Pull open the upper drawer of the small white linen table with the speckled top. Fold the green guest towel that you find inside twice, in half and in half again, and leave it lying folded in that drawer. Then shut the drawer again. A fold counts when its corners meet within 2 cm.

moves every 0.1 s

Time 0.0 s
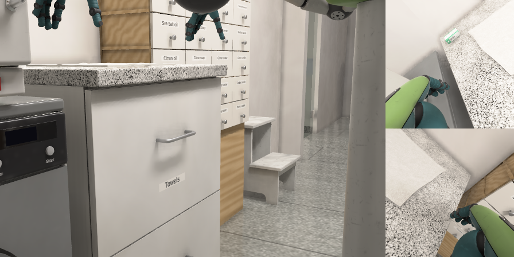C509 R510481587500600499410500543096t515488623i521606624m504606625r487607622l472604602e615457582 L442478464500600501590501457096t515512623i521394624m504394625r487393622l472396602e505471389

hold
Rm500498500
Ri498500500m500481499r500489501l500498501
Ri496500500m500456485r500458494l502476507
Ri495500500m502444462r502436467l506446496
Rm502458456r503448447l507438468
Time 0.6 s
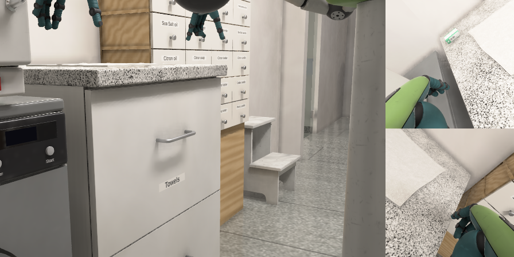C509 R510481587500600499410500543076t515488623i517605624m505553600r488551604l476564606e615457582 L442478464500600501590501457096t515512623i521394624m504394625r487393622l472396602e505471389

Ri498500500m502482468r502476456l504462454
Rl502488463
Rm500499494l500500484
Rm500500496r500501495l501500494
Rr500501496l501500498 Lm500502500
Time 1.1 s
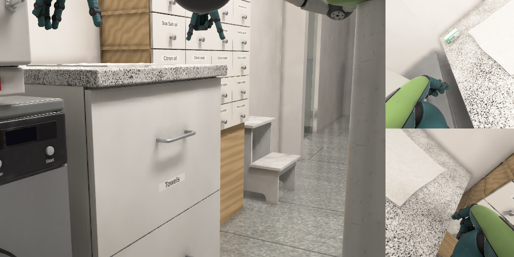C509 R510481587500600499410500543072t515488623i516605624m506544576r490540569l478538561e615457582 L442478464500600501590501457096t515512623i521394624m504394625r487393622l472396602e505471389

Li498500500m500519499r500511501l500502501
Li496500500m500544485r500542494l502524507
Li495500500m502555462r502564467l506554496
Lm502542456r503552448l507562468
Li498500500m502518468r502525456l504538454
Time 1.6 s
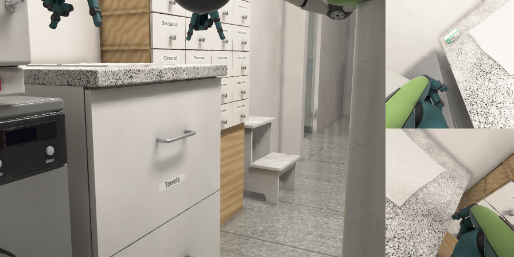C509 R510481587500600499410500543072t515488623i516605624m506544575r490540567l479539560e615457582 L442478463500600501590501457072t515512623i516396624m506455585r490460581l478459587e505471389

Lr501504479l502512463
Lm500501494r500500495l500500484
Li500501500m500500496r500499495l501500494
L507501496502501501500t500494501i500506501
L517502490505503502500t500489501i500511501m500500498
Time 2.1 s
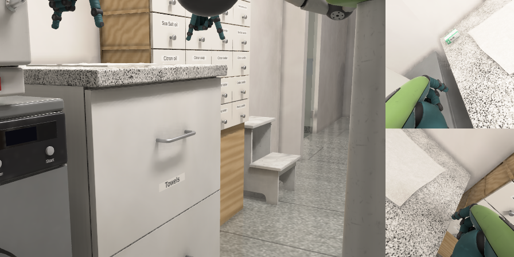C509 R510481587500600499410500543072t515488623i516605624m506544575r490540567l479539560e615457582 L443479463499600502590502456069t515511623i516397624m506456575r490460567l479461560e507472389

L524507487508506504500t500488501i499515501
L527514487511508505500t500487500i500514500
L528519489513508506500t500487500i500513500
L529521491514508507500t500487500i500512500
L531523494514507508500t500487500i500513500
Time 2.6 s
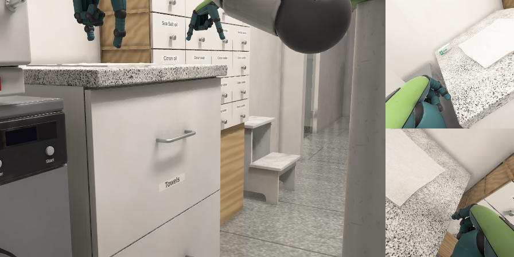C509 R510481587500600499410500543072t515488623i516605624m506544575r490540567l479539560e615457582 L459487457489596526581524446035t515489624i515421625m506456574r490460567l479461559e540484385

L533524497514506508500t500488500i500511500
L534525502514506508500t500490500i500505500e569491496
L534527506514505508500t500501500i500501500e560481492
L532530511515504508500t501492499i501512498m500500499r500500498l500499499e551484499
L528533517515504509500t500499500i500502500m500500501r500500499l500499500e540492508
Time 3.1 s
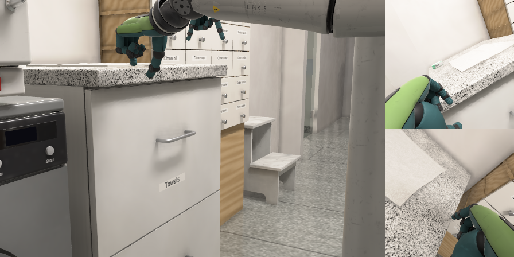C509 R510481587500600499410500543072t515488623i516605624m506544575r490540567l479539560e615457582 L477502462479582552570551449018t516478624i516433625m506457573r490460566l479461559e575481385

L522537521515504509500t500493499i500506499m501500500e530504520
L517540524515504508500t501480495i502517495m500500498r500499498l500500499e521516533
L513541527515504508500t499500500i499497500m500500501r500500501l500501501e512523540
L510540528514505508500m500500501r500500501e503524540
L509539527514505509500i498487503e494522535
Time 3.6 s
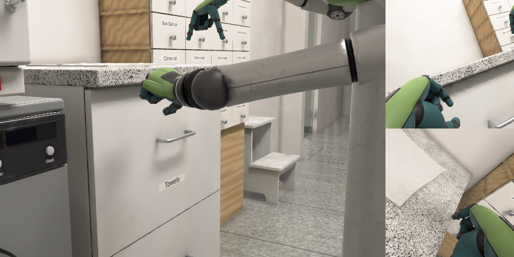C509 R510481587500600499410500543072t515488623i516605624m506544575r490540567l479539560e615457582 L484523477472561575557573462014t515474624i515432625m506457574r490460566l478461560e586489402

L509538526514506510500t500505501e486520527
L509536523513506510500e480518521
L510533522513505510500e476516518
L511529521511504510500e475514515
L511525520509504509500e474511511
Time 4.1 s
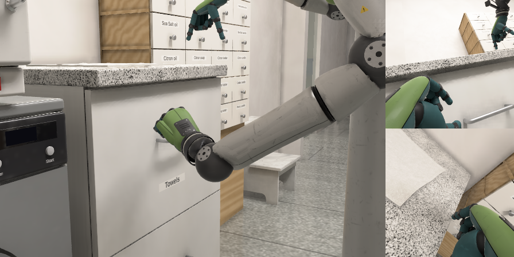C509 R510481587500600499410500543072t515488623i516605624m506544575r490540567l479539560e615457582 L490540490470535589538590478018t515477624i515430625m507457574r490460566l478461560e575498415

L508519517506503507500e478509510
L503513516503501504500e485507512
L501508512501501502500
L500503505
hold
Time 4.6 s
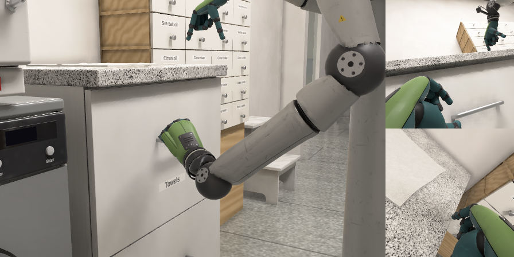C509 R510481587500600499410500543072t515488623i516605624m506544575r490540567l479539560e615457582 L491545496470529591532593481018t515477624i515430625m507457574r490460566l478461560e568501420

hold
L498502506t500496500i500503500
L496503512t500495500i500505500
L495503515t500495500i500505500
L495504515t500496500i500505500
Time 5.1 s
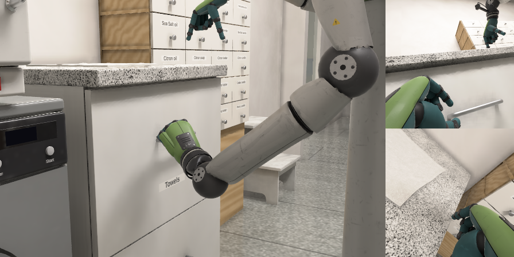C509 R510481587500600499410500543072t515488623i516605624m506544575r490540567l479539560e615457582 L489546500470529591533593481012t515472624i515434625m507457574r490460566l478461560e566502423

L495504515t500496500i500505500
L495504514t500496500i500505500
L496503512t500496500i501505500
L497502509t500496500i501505500
L498501505501500500500t500496500i501505500
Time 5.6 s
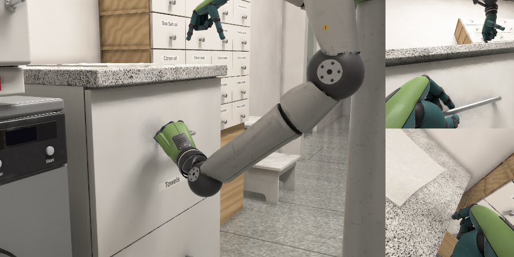C509 R510481587500600499410500543072t515488623i516605624m506544575r490540567l479539560e615457582 L487548507470529591533593481003t515467624i516441626m507457574r490460566l478461560e562504428

Lt500496500i500500499
Lt500496500i500499500
Lt500499500i500501500
Lt501486495i502517495m500500498r500500499l501499498
Lt503472487i505531486m500500497r500500497l501500497
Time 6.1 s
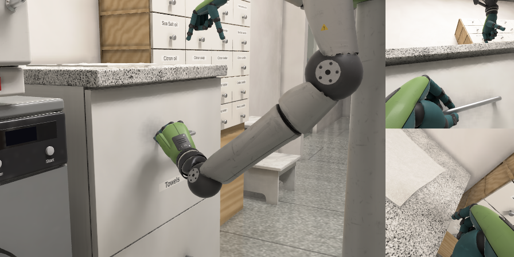C509 R510481587500600499410500543072t515488623i516605624m506544575r490540567l479539560e615457582 L487548507470528591533593482000t515463624i516442626m507457574r490460566l479461560e562504429

Lt504467483i507534481m500500497l501500497
Lt504466482i507534480m500500497r500500497l501500497
Lt505464480i508537477m500500497r500500497
Lt505465480m500500497r500500497l501500498
R502500499t500503501i500498501 L502499499m500500497r500500497l500500498
R509502493502500502500t500508501i500492501 L507499496m500500497r500500497l500500498e504498490
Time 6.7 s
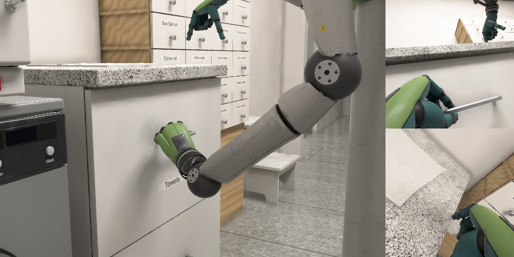C509 R511481587500600499410500543071t515488623i516605624m506544575r490540567l479539560e615457582 L487548507470528591533593482000t515461624i516444625m507456568r490460561l479461555e562504429

R517504487504499505500t500511501i500489501 L514499492e508497485
R524508482505498509500t500512501i500488501 L522499487m500500497r500499498l500499498e514495482
R529511479506498511500t500512500i500487500 L528499484e518493479
R533512478507497512500t500512500i500487500 L533499481500500500500e521491476
R534512479507495512500t500511500i500488500 L537499478m500499498r500499499l500499499e521489473
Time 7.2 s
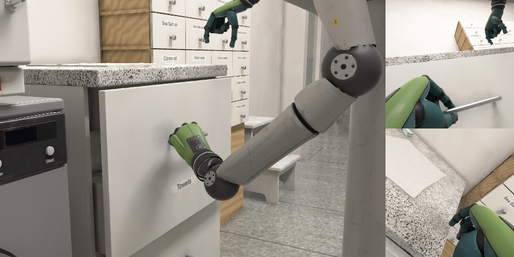C509 R523485578483598510410481539043t515506625i516585625m506544575r490540567l479539560e635467581 L497548502470529591533593482000t515461624i516444626m507456565r490460558l479460552e568501420

R536512481506494511500t500512500i500488500 L541499476e521487472
R537512481506494511500t500510500i500488500 L542498475e522485474
R539512484505493512500t500509500i500495500 L543498475r499499499l500499499e521485475
R540512486504492512500t500507500i499495500 L543498475e519484477
R539513489503491511500t500507498i500490498m500500499r500500498l500501499 L543498475e520484480
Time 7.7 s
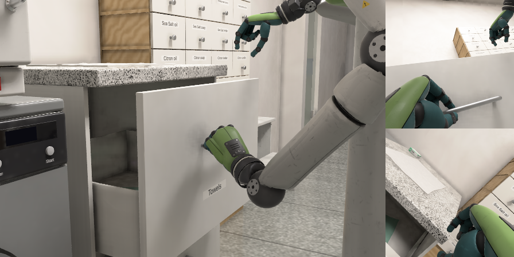C509 R541491570462591516413459526023t515520625i516572625m506544575r490540567l479539560e667471574 L515548491469529591533593482000t515462624i516444625m507455563r490458557l478459551e578494408

R539514491502490510500t500500499i500498500r500500499 L543498475r500498499e521484484
R539515494502489509500t500504499i500495499 L543498475e521484486
R536514497501488508500t501515497i502487497m500500498r500500498l500500498 L542498476e520484488
R531513499499487507500t500499501i499500500m500500501r500500501l500500501 L542498476e519484489
R527511502498486505500t500496501i499506501m500500501r500500501 L543498475e518484489
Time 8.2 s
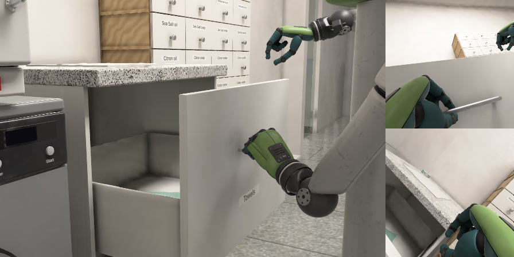C509 R561498566444582510418444507006t516531622i517560623m506544573r490540565l479539558e693459566 L536548479469529591533593482000t515462624i516444625m507455563r490457556l478458551e589487401

R521508503498485503500 L543498475e516485490
R516505505498485501500 L543497475e514485491
R510503505498486499500 L540497477e512487492
R505501504498487498500e488475520 L537497479e510489494
R499500501499487496500 L532497481e508491495
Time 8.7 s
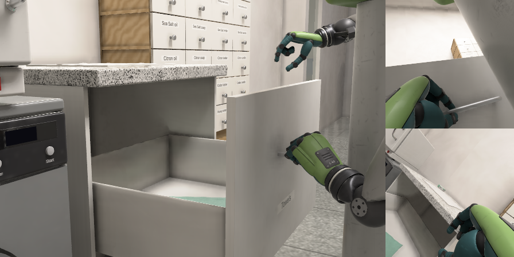C509 R570501568442581490421441486018t515524624i515569625m506544574r490540566l479539560e693441576 L558549467469529591533593482000t515462624i516445625m507455563r490457556l478458551e595480398

R495499498499486494500 L529497483e507492495
R491496496500487493500 L524497486e505493496
R488494494500487492500 L519497489
R485493492501488492500 L513497493
R484493491502490492500 Lt507463479i508535478
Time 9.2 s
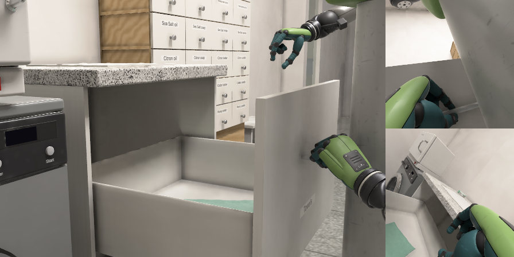C509 R565500565457587478420452466018t515523624i515569625m506544574r490540566l479539560e679431587 L567549461469529591533593482000t515463624i516445625m507455563r490457556l478458551e597478397

R486493489502491493500
R487494489502492494500
R488495490502495495500
R491496491502496496500
R495497494
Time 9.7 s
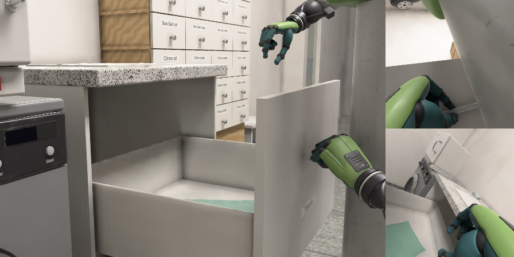C509 R559497559470592477420462454018t515523624i515569625m506544574r490540566l479539560e664421593 L568549461469529591533593482000t515463624i516445625m507455563r490457556l478458551e597478397

hold
hold
L500500500500500500500
hold
hold
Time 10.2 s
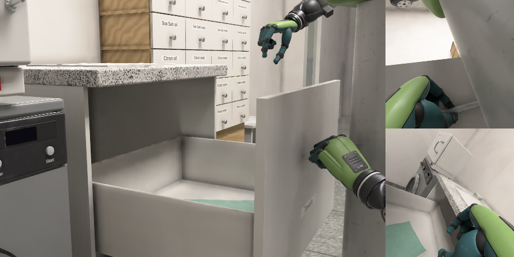C509 R558497559470593477420462453018t515523624i515569625m506544574r490540566l479539560e663421593 L567549462469529591533593482000t515461623i517448624m507455563r490457556l478458551e597479397

Li507531480
hold
hold
R499504498 Lt506471485i505523486
R499508497500499499500 Lt502488495i502509496
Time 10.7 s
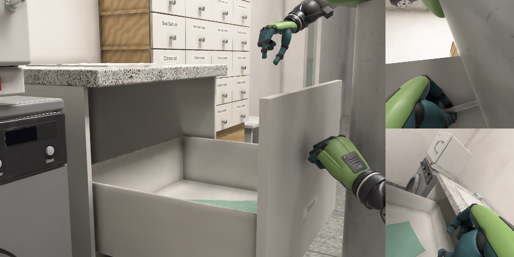C509 R558497558470593477420462453018t515523624i515569625m506544574r490540566l479539560e663421593 L567549462469529591533593482000t514459622i517451623m507455563r490457556l478458551e597479398

R498511497501498499500 Lt500502499i500498500
R498513496502497499500 Lt500503499i500497500
R498516496502497499500 Lt500503499i500497500
R497518495502496499500 L503498496i500498500
R497518495502495499500 L504495483500503500500t501503500i499496500m500500501
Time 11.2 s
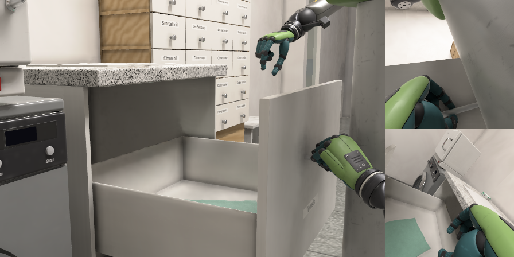C509 R557505556473594478422465448018t515523624i515569625m506544574r490540566l479539560e657425595 L568549461469529591533593482000t513466622i517445624m507455563r490457556l478458551e598478397

R497519494502495499500 L504493467500505499500t502509501i498487501m500499504r500501502l500501501
R497519494503495499500 L501493455499509499500t502512501i498483501m500500505r500502506l501502505
R496519494503495499500 L496494450497514499500t501509502i499487502m499501508r500502504l500502504e484488474
R496518494503495499500 L492496451496516498500t500504501r500502506l501501506e481490476
R497519493503495499500 L490497453496518498500m500500502r500501505
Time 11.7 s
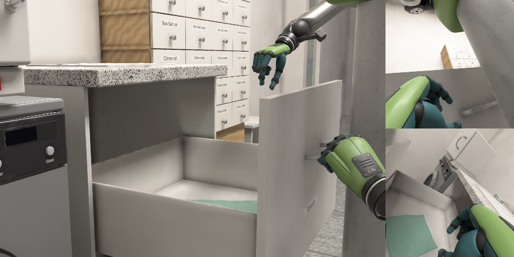C509 R555517553478595480428470438018t515523624i515569625m506544574r490540566l479539560e649430595 L567545435492534594530591470020t515477624i515428626m506456572r490459562l478460556e591472385

R497519494503495499500 L488497456496518499500m500500502r500501505l501501504
R497519493502495499500 L486498459496518499500m500500502r500500502l500500502
R497519494502495500500 L484498462495518500500m500501503r500500501
R496519494502495500500 L481498464495518501500e470497486
R496519494503495499500 L480498466495517501500m500500501
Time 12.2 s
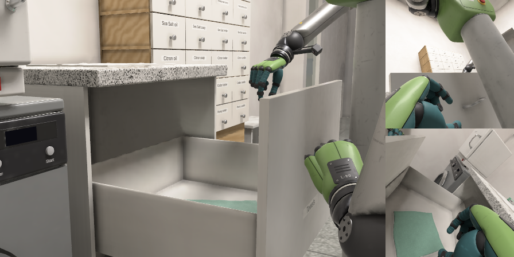C509 R553527550480596482433473431018t515523624i515569625m506544574r490540566l479539560e642436594 L561544415521542588518587455019t515477624i515428626m506457574r490460566l478461559e574469373

R497519494503495499500 L479498468495517501500
R497519494502495499500 L475498469494518501500
R497519494502495499500 L473498472494517502500
R497519493503495499500 L471498475494517503500
R498519493503496499500 L468498478493517504500e460492494
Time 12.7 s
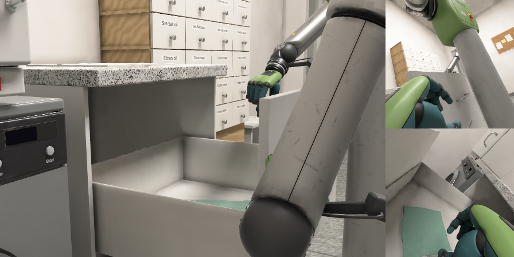C509 R552538546484598485440479423018t515523624i515569625m506544574r490540566l479539560e633442593 L546544397548553570495581442020t515477624i515428626m506457574r490460566l478461559e554467368

R498519493503496499500 L464498484493517505500e460491495
R497519494503495499500 L461498489493516505500e462492498
R496519493502495499500 L456498499492515506500e463491500
R497519493502496499500 L455499509491514507500e466490501
R497518493503496499500 L458501523490511507500e471491502
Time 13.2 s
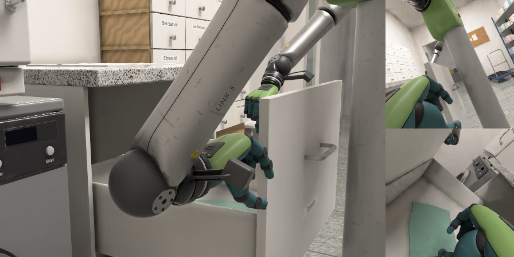C509 R550548542487598488446483417018t515523624i515569625m506544574r490540566l479539560e625448590 L526543394557567547471571436020t515477624i515428626m506457574r490460566l478461559e534462367

R497518492503496499500 L463503535490508507500e477493503
R496518492503496499500 L471505544491505506500e483497504
R497519492503495499500 L478507549491502506500e487500505
R497519491503495499500 L486508552491500505500e491503505
R497518491503496499500 L493509553491499504500e493506506
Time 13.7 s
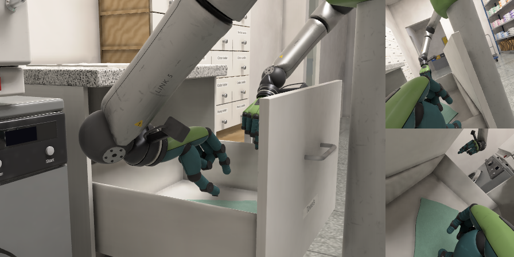C509 R548559538490599493454489412018t515523624i515569625m506544574r490540566l479539560e617453585 L511547421553581527458553426020t515477624i515428626m506457574r490460566l478461559e524461370

R497518492503496499500 L498511553491498504500e495508507
R496518492503496499500 L501512553491497504500e495510509
R496518491503496499500 L505514552491496504500e496512510
R497518491503496499500 L509515551491496504500
R497518492503497500500e492513488 L512515551492496504500
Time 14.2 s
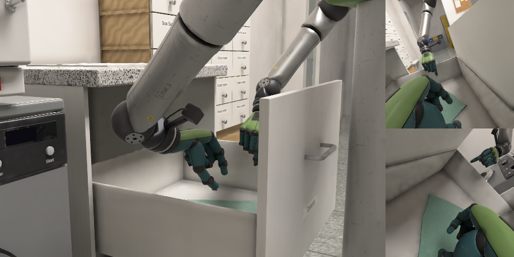C509 R546569533492600498461495408018t515523624i515569625m506544574r490540566l479539560e609459579 L513555449546588515459535416020t515477624i515428626m506457574r490460566l478461559e520467375

R497517493503497500500e497516488 L514516550492495504500
R498516494502497499500e499516488 L517518549491494504500
R497514494502498499500e499515489 L519520547491494504500
R498514495502498500500e498512490 L521521544491494504500
R498513496 L523523542491494504500
